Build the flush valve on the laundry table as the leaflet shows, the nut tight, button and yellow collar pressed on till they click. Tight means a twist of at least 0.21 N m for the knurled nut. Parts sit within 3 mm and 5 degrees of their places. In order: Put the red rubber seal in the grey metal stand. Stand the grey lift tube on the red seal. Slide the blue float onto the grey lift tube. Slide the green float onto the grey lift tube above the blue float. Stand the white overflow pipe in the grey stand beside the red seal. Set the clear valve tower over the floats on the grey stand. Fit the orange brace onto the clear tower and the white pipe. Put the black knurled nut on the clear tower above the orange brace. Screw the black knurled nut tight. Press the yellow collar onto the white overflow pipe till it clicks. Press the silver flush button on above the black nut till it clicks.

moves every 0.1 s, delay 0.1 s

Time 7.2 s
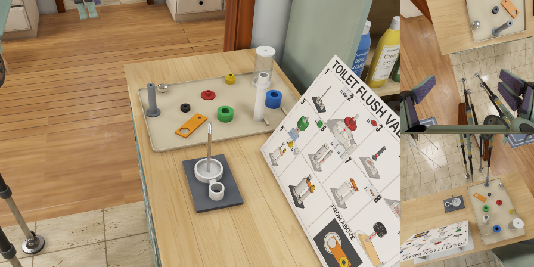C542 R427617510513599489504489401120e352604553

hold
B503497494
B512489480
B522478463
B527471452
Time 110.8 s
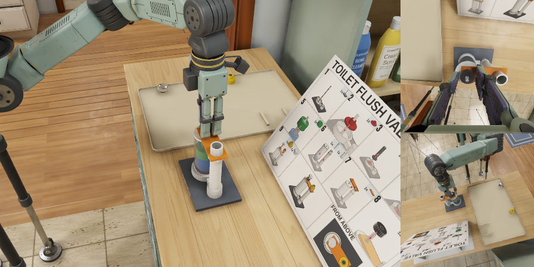C542 R507634408501600499543499410036e449598474

R500500500500448501500e500501500
R499500499500449500500
R500501499500455500485e499498500
R500499500500491500500
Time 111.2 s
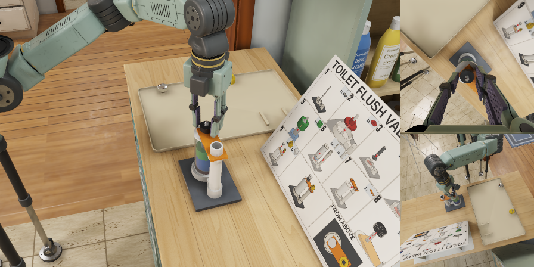C542 R507634408500600499590499456036e449598474

R500500501500529500500
R500500500500549500500
R501501500500552500500
R501501500500552499500
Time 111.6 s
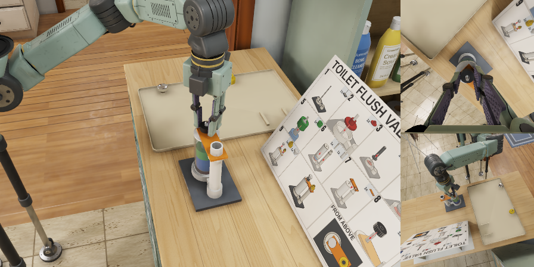C542 R506634408500600500583500444027e450600474

R501501500500551499500
R501501500500552500500
R501501500500551500500
R501501500500551500500
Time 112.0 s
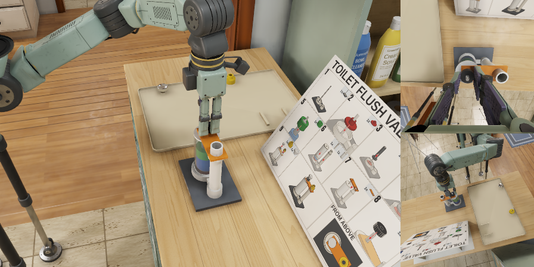C542 R506634408500600500520500402027e452604474

R501501500500551499500
R501501499500551499500
R501501499500552500500
R501501499500551500500
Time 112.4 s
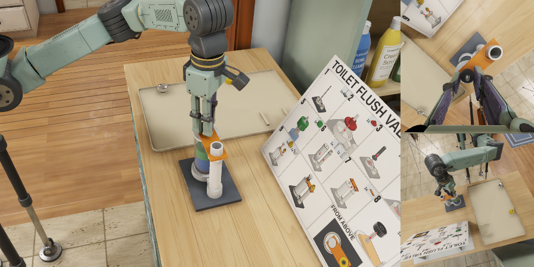C542 R506634408501600500445500416027e454607474

R501501499500551499500
R501501499500551499500e499499501
R501501499500552500500
R501501499500551499500
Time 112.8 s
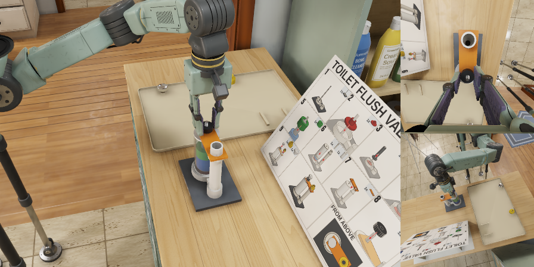C542 R507634408500600500402500478027e455608474

R500501499500552499500
R500501499500553499500e498497502
R500501499500551500500
R500501499500551500500
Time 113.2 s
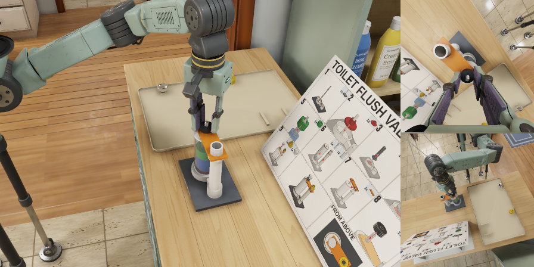C542 R507634408500600500415501553027e455609474

R500501499500553500500
R500501499500552499500e499498501
R500501499500551499500e497494502
R500501499500552500500
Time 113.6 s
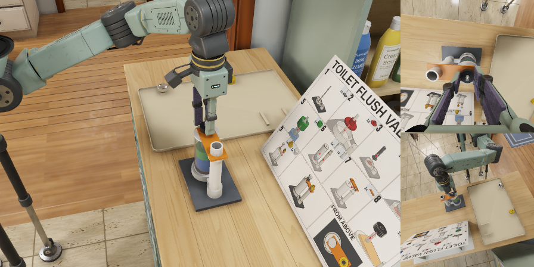C542 R507634408500600500475500597027e455609473

R500501499500552500500
R500501499500553500500
R500501499500548500500
R500501500500530500500
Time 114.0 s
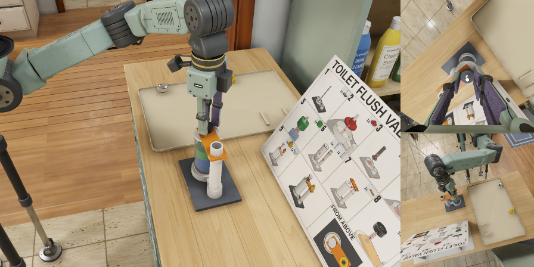C542 R507634408500600500551500586027e455610473

hold
R500500500500502500500
hold
hold
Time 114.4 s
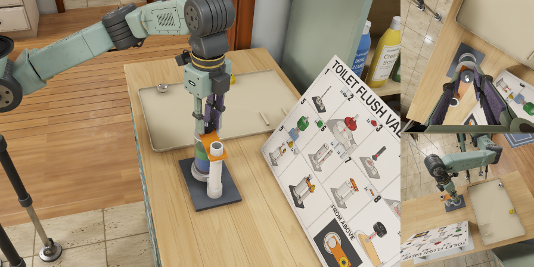C542 R506634408500600500572500569027e456611473

R500500499500478500515
R500500499500456500509
R500501499499448500500
R500500500499449500500
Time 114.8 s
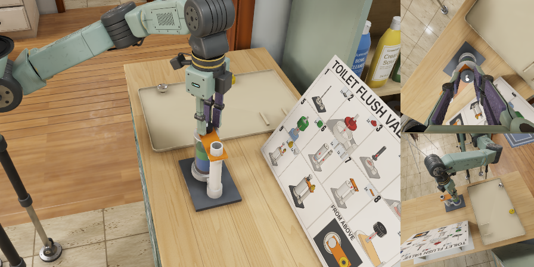C542 R507634408500600500547500588031e455610473

R501500501500448500500
R500500500500447500500
R500500500500448500500
R500500501500449501500
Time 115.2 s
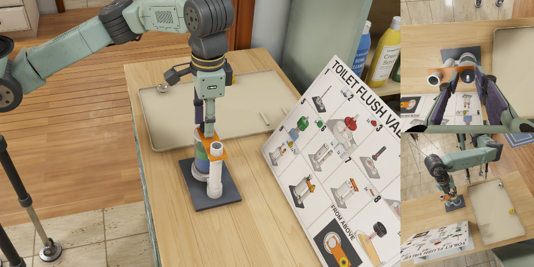C542 R507635408501600500471501596036e454607474

R501499501499448501500
R501500500499448500500
R500500500500448500500
R499500500500448500500
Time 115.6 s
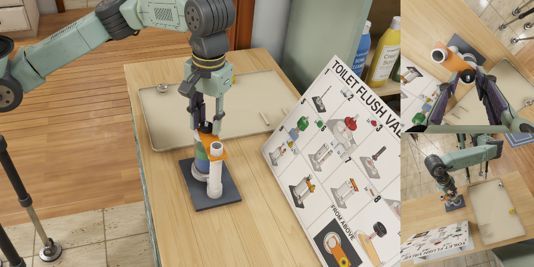C542 R507635408500600499413501549036e452604474

R500500500500448500500
R500500501500448501500
R500500500499448500500
R500500500499447500500e499497501
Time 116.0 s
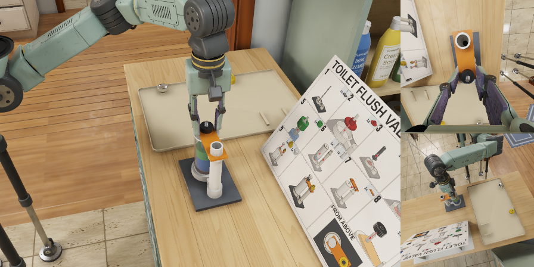C542 R507635408500600500403500474036e450600474

R500499501500448500500
R500500500500448501500
R499500500500449501500e501502500
R500500500500448500500
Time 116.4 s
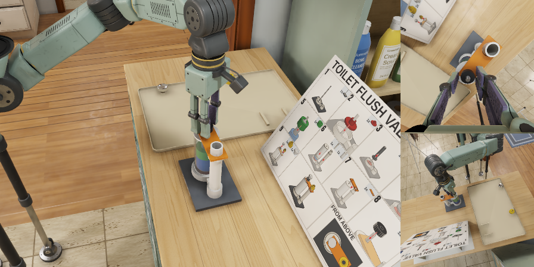C542 R507635408500600499450500414036e449598474

R501501500500447500500e500500500
R500500500500448500500e502503500
R499500500500448500500
R499500499500449500500e500500500
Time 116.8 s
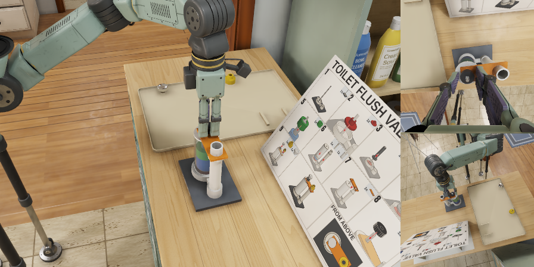C542 R507635408501600500526499403036e450599474

R500499500499449500500e502502500
R500500500499448501500
R500500500500447501500e501502499
R500500499500456500485
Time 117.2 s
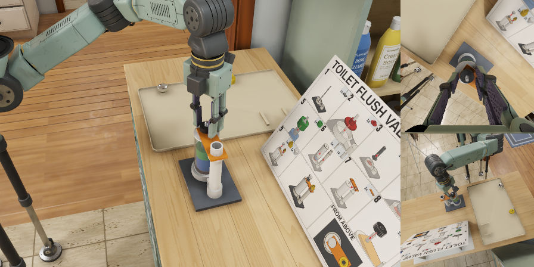C542 R507635408500600499586499449036e449598474

R500501500500492500500
R500500501500530500500
R500500500500548500500
R501500500500552500500
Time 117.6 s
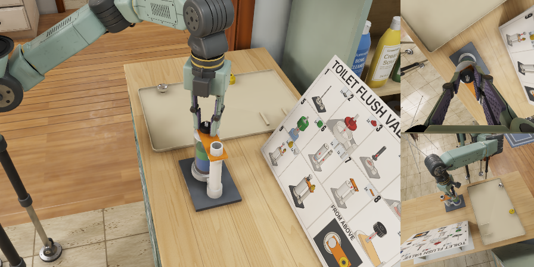C542 R506635408500600499593499462028e450600474

R501500500500552499500
R501500500500552499500
R501500500500552499500
R501500500500552500500e506511498
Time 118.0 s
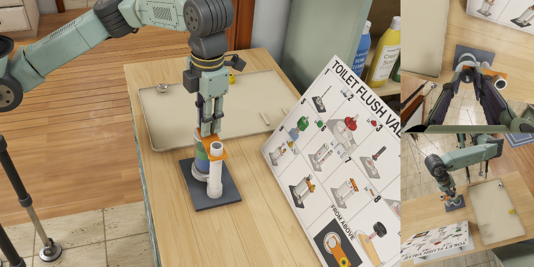C542 R506635408500600500540500408027e452604474

R501500499500551500500
R501500499500551499500
R501500499499552499500
R501500499500552499500
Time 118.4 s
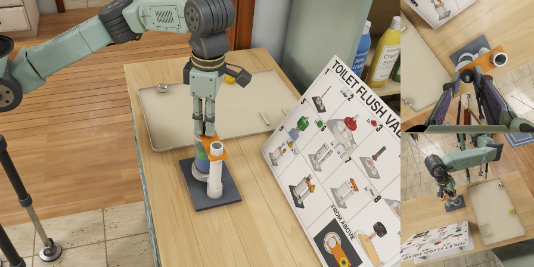C542 R507635408500600500464500407027e454608474

R501500499500551499500
R500500499500552500500e499497500
R500500499500552500500
R500500499500553499500
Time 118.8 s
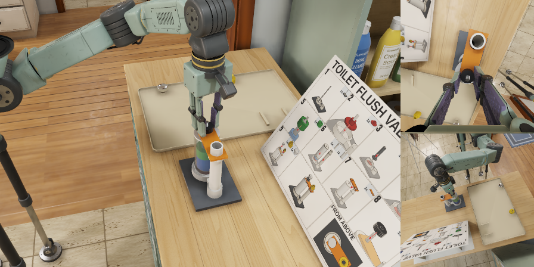C542 R507635408500600500409500458027e455609474

R500500499500552499500
R500500499500552500500e498497500
R500500499500552500500
R500500499500552500500
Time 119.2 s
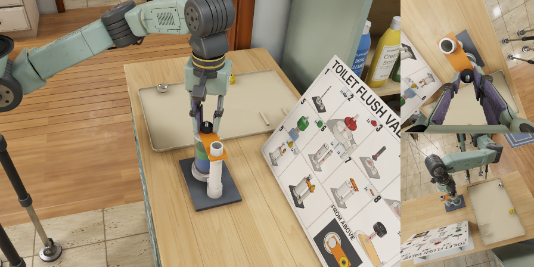C542 R507635408500600500406500534027e455609474

R500500499500552499500
R499500499500551499500e499497501
R499500499500551500500e497493501
R499500499500552500500
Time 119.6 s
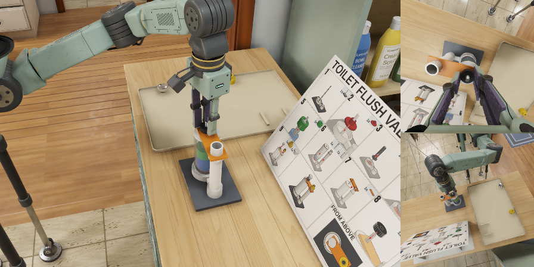C542 R507635408501600500456501590027e455610473

R499500499500552500500
R499500499500552500500
R499500499500553500500
R499500500500548500500
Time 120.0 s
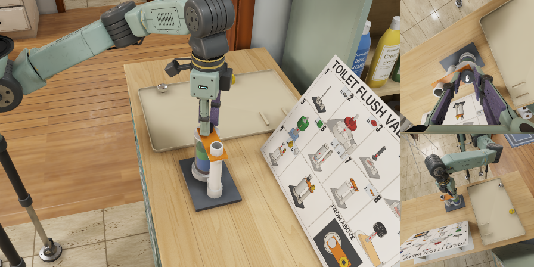C542 R507635408500600499533500595027e455610473

R500500500500529500500
R500500500500510500500
hold
hold
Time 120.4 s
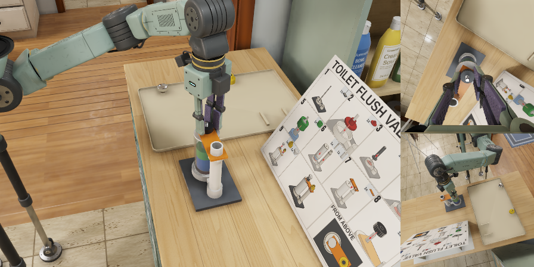C542 R507635408500600499571500571027e456612473

R500500499500479500515
R500500499500457500509
R500500499500449500500
R500500500500449500500
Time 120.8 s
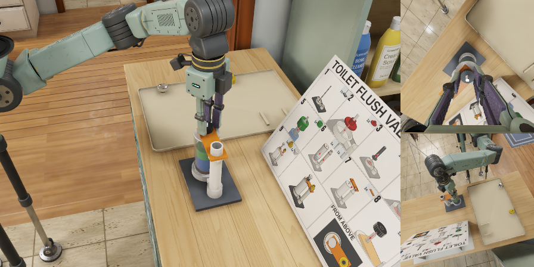C542 R507635408500600499554500584027e456611473

R500500500500449500500
R500500500500448500500
R500500500499448500500
R500500500499448500500
